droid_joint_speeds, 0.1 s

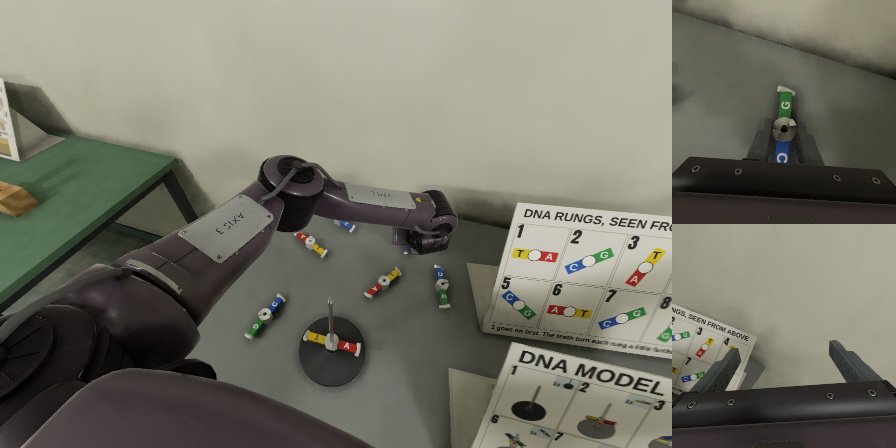R joints 35 109 -43 66 5 58 -103, 510 -669 456, 91 36 -20, 41 -80 43, 110. L joints 81 5 -109 59 -59 -38 -14, 673 72 20, 60 26 -75, 39 -92 -1, 27. Torso joints 689. Base. Head 26 47. Camera 127 31 620, 61 30 -73, 44 -90 0

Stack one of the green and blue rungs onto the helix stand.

[0.02, 0.00, -0.02, 0.01, 0.00, 0.00, 0.00, 0.00, 0.14, 0.07, 0.12, 0.15, -0.21, 0.01, 0.06, 1.00, 0.001, 0.000, 0.000, 0.00, 0.00, 0.00]
